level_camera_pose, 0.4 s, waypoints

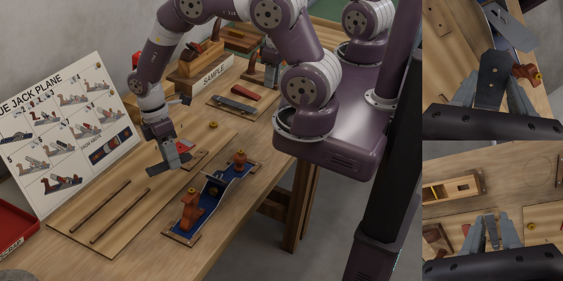R 230 820 1441, 0 100 0, -51 0 -86, 28. L -57 850 1067, 31 94 -16, 35 -26 -90, 51. Base. Camera 1836, 3 59 81, 100 -5 0
R557705610500600500449500414028 L486712517531594484535474410051 B500500500

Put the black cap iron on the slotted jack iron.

L498712521526590466459478411041
